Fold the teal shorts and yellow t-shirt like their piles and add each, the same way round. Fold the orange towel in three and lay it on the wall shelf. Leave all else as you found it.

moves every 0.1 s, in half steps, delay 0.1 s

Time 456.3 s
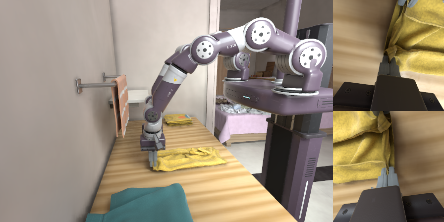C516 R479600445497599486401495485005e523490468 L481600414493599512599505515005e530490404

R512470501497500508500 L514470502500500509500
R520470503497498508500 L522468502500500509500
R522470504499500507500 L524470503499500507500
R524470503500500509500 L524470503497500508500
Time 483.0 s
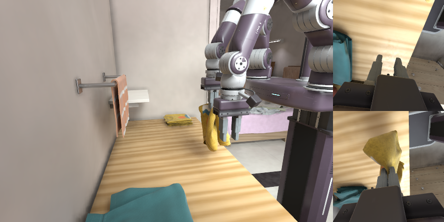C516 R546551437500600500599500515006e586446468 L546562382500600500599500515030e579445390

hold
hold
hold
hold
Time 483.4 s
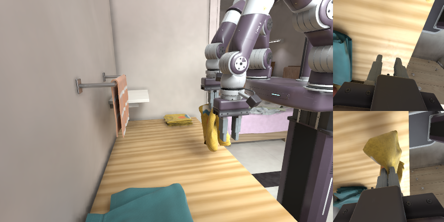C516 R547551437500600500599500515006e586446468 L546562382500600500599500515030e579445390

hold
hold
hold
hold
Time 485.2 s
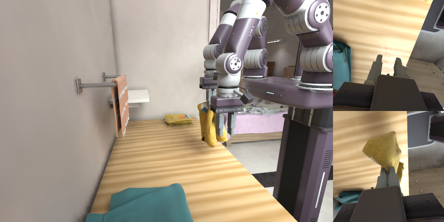C516 R547551454500600500599500515006e587446485 L547562399500600500599500515030e580445407

B489441500
B488438500
B488436499
B488438499
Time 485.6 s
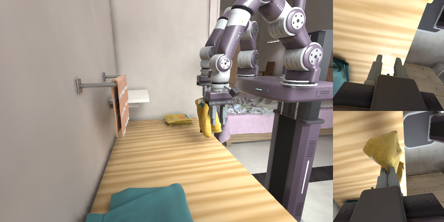C516 R548551481500600500599500515006e588446512 L548562426500600500599500515030e581445434

B489442500
B490448500
B492455500
B494465500
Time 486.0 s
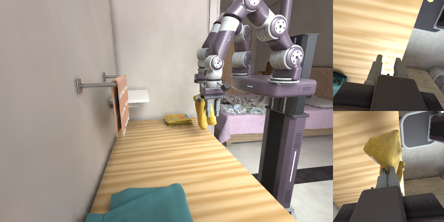C516 R549551505500600499599500515006e589446536 L549562450500600500599500515030e582445458

B495476499
R500502496 B497488499
hold
hold
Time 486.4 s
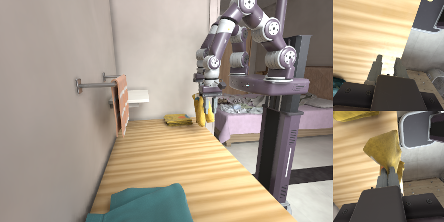C516 R550551512500600499599500515006e589446543 L549562457500600500599500514030e582445465

hold
hold
hold
hold
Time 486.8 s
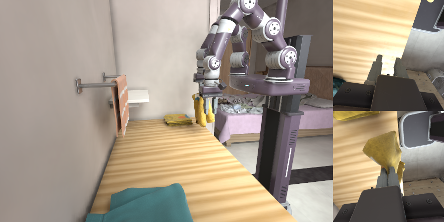C516 R550551512500600500599500515006e589446543 L549562457500600500599500514030e582445465

R488498515
R472496533499500503500
R467494540
R468494542500500504500
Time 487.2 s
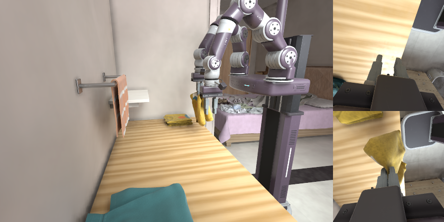C516 R545550517499600499599501515006e587446546 L549562457500600500599500514030e582445465

R468494539500500504500
R468496539500500504500
R467496540500500504500
R467496540500500504500
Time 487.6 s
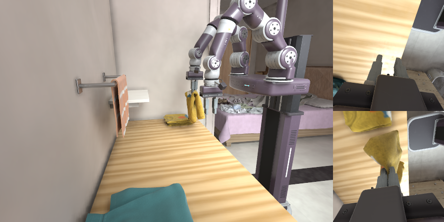C516 R537548526496600499599504515006e585445550 L549562457500600500599500514030e582445465

R468494537500500504500
R468494537
R468494537500500504500
R468496539
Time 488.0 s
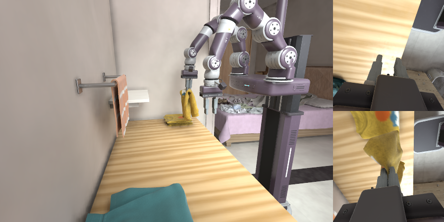C516 R529546534493600498599507515006e583445554 L549562457500600500599500514030e582445465

R468496539499500503500
R468494539500500504500
R467494540498500505500
R468496537498500505500
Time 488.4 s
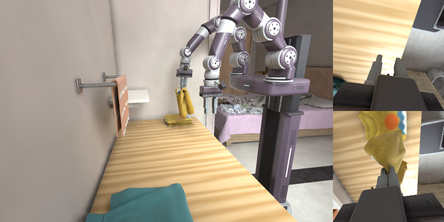C516 R521545544491600497598510515006e580446559 L549562457500600500599500514030e582445465

R464498535501500506500
R460500532502500508500
R458502531500500509500
R458502531500502509500
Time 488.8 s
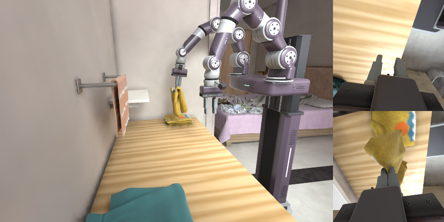C516 R513545550486599497598514515006e576448562 L549562457500600500599500514030e582445465

R458502533501502511500
R460502532501500511500
R459502530502500508500
R458502531502500508500
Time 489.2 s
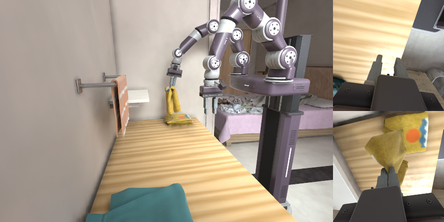C516 R503545557480598498597520515006e572450565 L549562457500600500599500514030e582445465

R458502533501500511500
R463500528501500511500
R478500518
hold
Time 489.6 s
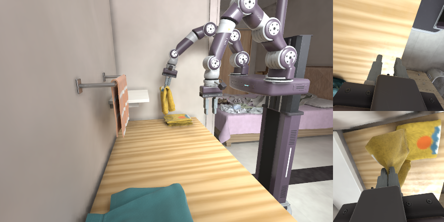C516 R496545563475597498596525515006e569453567 L549562457500600500599500514030e582445465

hold
hold
hold
hold
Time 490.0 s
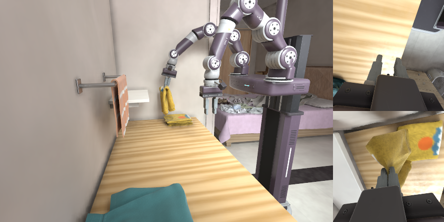C516 R495545563474597498596526515006e569453567 L549562457500600500599500514030e582445465

R502498499
hold
R502500499
hold
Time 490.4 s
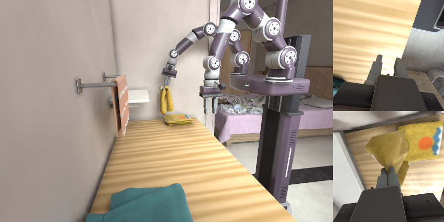C516 R495544562474597498596526515006e569453567 L549562457500600500599500514030e582445465

hold
hold
hold
hold
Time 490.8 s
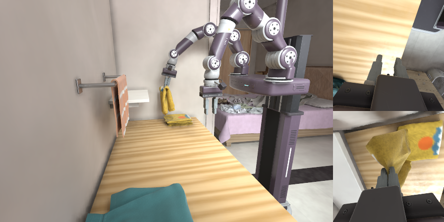C516 R495544562474597498596526515006e569453567 L549562457500600500599500514030e582445465

hold
hold
hold
hold
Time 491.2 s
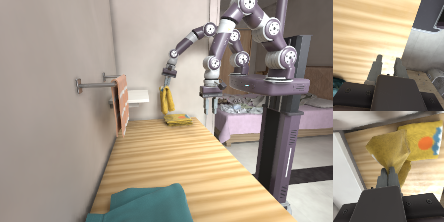C516 R495544562474597498596526515006e569453567 L549562457500600500599500514030e582445465

hold
hold
hold
hold
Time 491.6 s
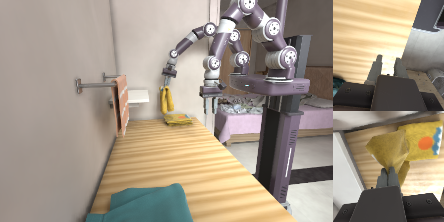C516 R495544562474597498596526515006e569453567 L549562457500600500599500514030e582445465

hold
hold
hold
hold
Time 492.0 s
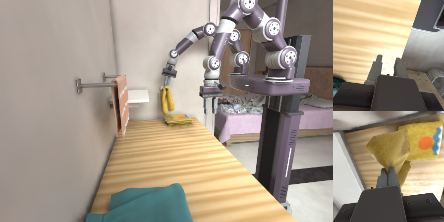C516 R495544562474597498596526515006e569453567 L549562457500600500599500514030e582445465

hold
hold
hold
hold
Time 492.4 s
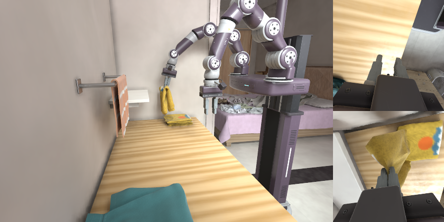C516 R495544562474597498596526515006e569453567 L549562457500600500599500514030e582445465

hold
R493504499498500505500
R483508498498500510500
R481508499498500510500
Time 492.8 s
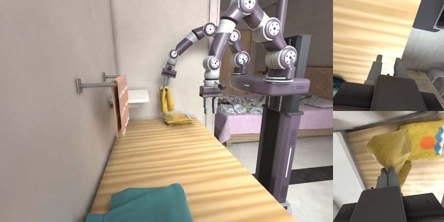C516 R493545562470595498594530514006e568454567 L549562457500600500599500514030e582445465

R483508498499502512500
R483510498499502512500
R483510498499500512500
R493516499498500510500
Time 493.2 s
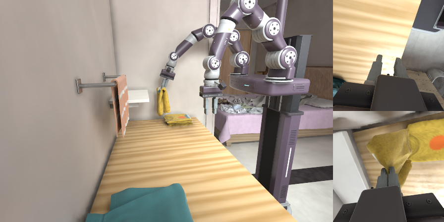C516 R489547562464593497592537514006e567456567 L549562457500600500599500514030e582445465

R504522500498500510500
R512524501500500509500
R513522502500500509500
R514524502499500507500
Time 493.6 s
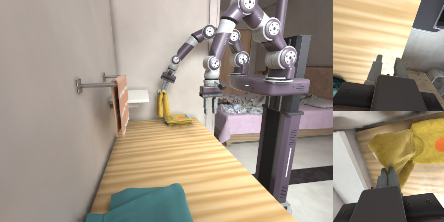C516 R490552562458591497590542513006e568457567 L549562457500600500599500514030e582445465

R514524502499500507500
R517522502499500507500
R522516504499500507500
R525514505501500506500
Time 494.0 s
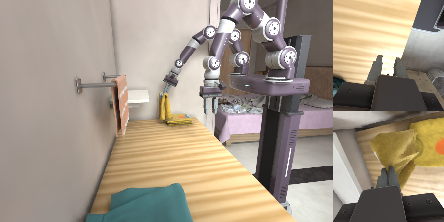C516 R494556562453588496587547513006e570457567 L549562457500600500599500514030e582445465

R524516503501502506500
R524516503498502505500
R524516503498500505500e517506502 Le500500500
R524516503500500504500e529518503 Le499500498
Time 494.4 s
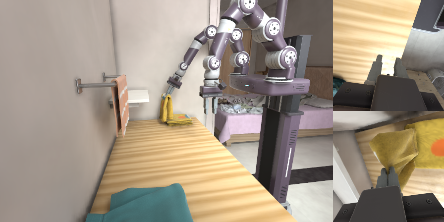C516 R499560563449586497585551512006e573458568 L549562457500600500599500514030e582445465

R524514503500500504500e538524503 Le498500501
R525514505500500504500e539524505 Le499500498
R527514504499500507500e538522503 Le500498500
R527514504e538522503 Le500498500
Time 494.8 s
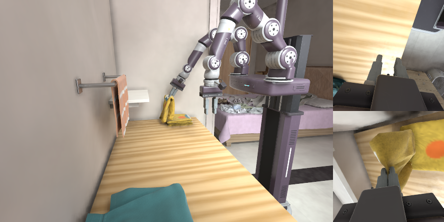C516 R505563564445584497583555512006e581463568 L549562457500600500599500514030e582445465

R527514504500500504500e539524505 Le500500500
R527514504500500504500e540524504 Le500500500
R525514505500500504500e531518504
R523514506500502504500e516506501
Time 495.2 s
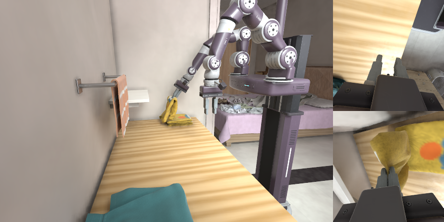C516 R509565565443582497581557512006e589467569 L549562457500600500599500514030e582445465

R520512503499500503500e505498502
R519510501499500503500e501492502 Le499498498
R524514503498500505500e498492501 Le500502500
R527516504e498496501
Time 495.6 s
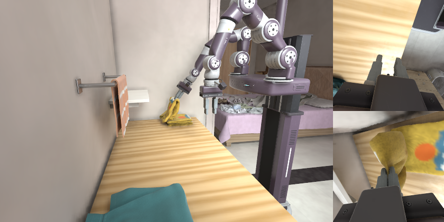C516 R514568565440580497580559512006e590466569 L549562457500600500599499514030e582445465

R524518503500500504500e494498501 Le499498498
R522522504501500506500e487500500 Le502500499
R522522502499500507500e488506499
R522522502499500507500e487506500 Le502500499
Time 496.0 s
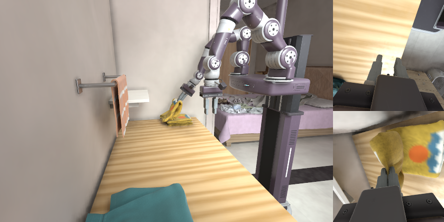C516 R518571566437578496577563511006e588466569 L549562457500600500599500514030e582445465

R522522504499502507500e485506501
R521522505501502506500e482510500 Le499500498
R522522502501500506500e479510499 Le502500499
R523524501499500507500e483514502
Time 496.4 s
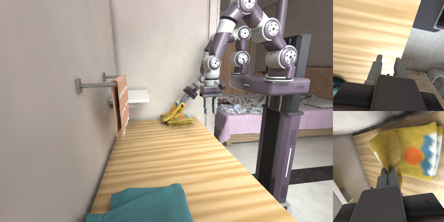C516 R523576567434575497574566511006e584468569 L549562457500600500599500514030e582445465

R522522502499500507500e483516502
R521524505501500506500e479518499 Le499498498
R518524504501502506500e485520501
R517522502499502507500e489522501
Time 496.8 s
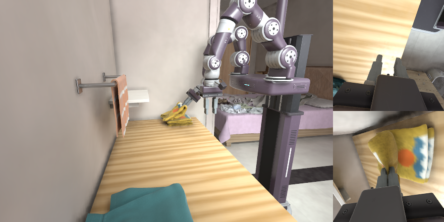C516 R527581567430571497571570511006e580472569 L549562457500600500599500514030e582445465

R516522501499500507500e485524501
R514522502499500507500e482524500
R515522503e484526499
R517522502500502504500e487526500
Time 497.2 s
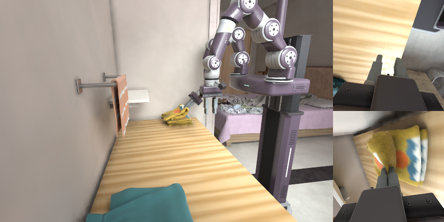C516 R530585568427568497568573510006e577477570 L549562457500600500599500514030e582445465

R517522502499500507500
R517522502499500507500
R515520503500502504500e487526500
R513518502500500504500e483526498
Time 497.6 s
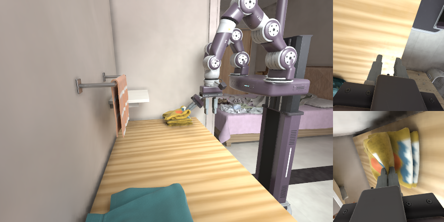C516 R533589568424565497565576509006e575483570 L549562457500600500599500514030e582445465

R512518501500500504500e489526501 Le498502501
R512516501500500504500e493524499
Re495514498
hold
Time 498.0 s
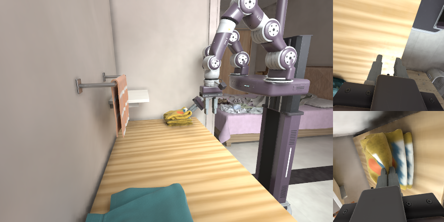C516 R535592568422563497563577509006e573488570 L549562457500600500599500514030e582445465

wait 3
R501504502
hold
R500504500
hold
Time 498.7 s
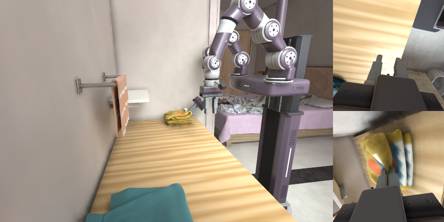C516 R535592568422563497563577509006e572488570 L549562457500600500599500514030e582445465

hold
R503502501500500500522
hold
hold
hold
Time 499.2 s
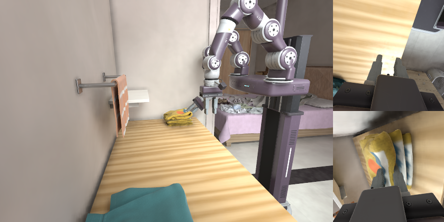C516 R535592569422563497563577509028e572488570 L549562457500600500599500514030e582445465

hold
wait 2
R516500501
R535496502501502497500e499494498
R543494505502502495500e496488497 Le495496498
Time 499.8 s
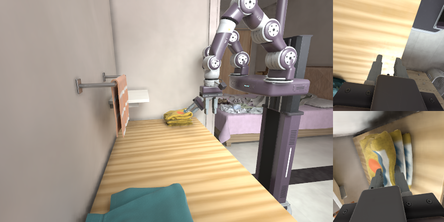C516 R537592569423563497563577509028e573487570 L549562457500600500599500514030e582445465

R541494506502502490500
R539496507502500487500
R535494507502500490500
R522496504502500495500e487494500 Le502500499
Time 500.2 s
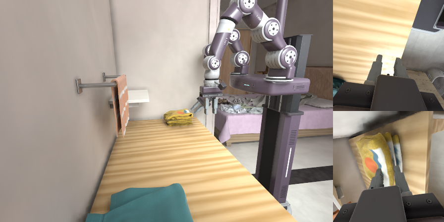C516 R546590570428569499569572510028e573483570 L549562457500600500599500514030e582445464

Re462508497 Le504500498
Re453516497 L500502500e503502501
Re454518499 Le503500501
Re456520498 Le500500500
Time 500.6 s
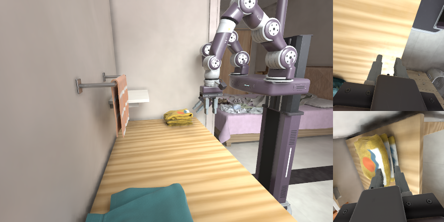C516 R548590570429570499570571510028e564485570 L549562457500600500599500514030e582445465

Re458520497
Re459520499
R505494497500500496500e467500497 Le500502500
R511480494499498489500
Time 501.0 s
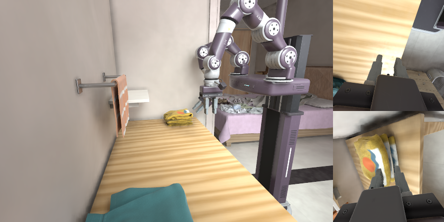C516 R548589570429571499570570510028e558487570 L549562457500600500599500514030e582445465

R512474494499498485500
R512472494501498484500
R511472492502498486500
R509472491499498485500
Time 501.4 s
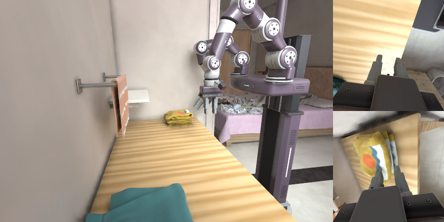C516 R551582568439579498578561512028e559475568 L549562457500600500599500514030e582445465

R500472487499498485500
R489472483499498485500
R483472480499498485500
R479470477499500485500
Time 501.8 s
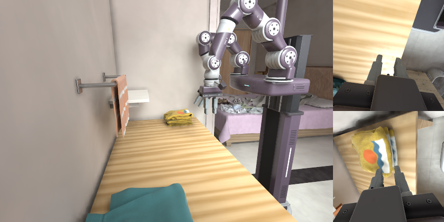C516 R550576565447585497584553512028e563460565 L549562457500600500599500514030e582445465

R479470477501500484500
R482470478501498484500
R482470478499498485500
R482470478499498485500
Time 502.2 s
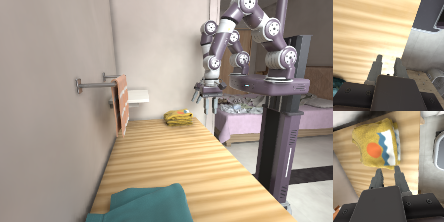C516 R545568560458591497590542513028e571447562 L549562457500600500599500514030e582445465

R482470478499498485500
R479470477499500485500
R480470479499500485500
R480470479499498485500
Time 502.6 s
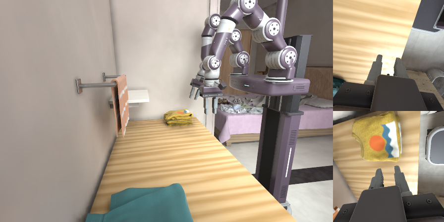C516 R541562555468595496594532513028e576440561 L549562457500600500599500514030e582445465

R484474474497498486500e504480495 Le502500499
R487480480499498489500e502486495
R488482490501500493500e505490497
R487484489503500492500e504492495
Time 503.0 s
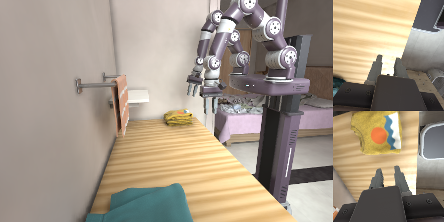C516 R537556551477597495596523514028e578437560 L549562457500600500599500514030e582445465

R484486479502500490500
R477488474502500490500
R475488473502500490500
R475488473502500490500
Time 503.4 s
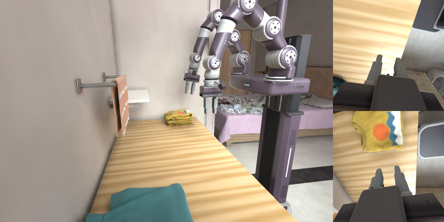C516 R533553547484599497598516514028e577437558 L549562457500600500599500514030e582445465

R475488473502500490500
R479488477500500491500
R489494488
hold
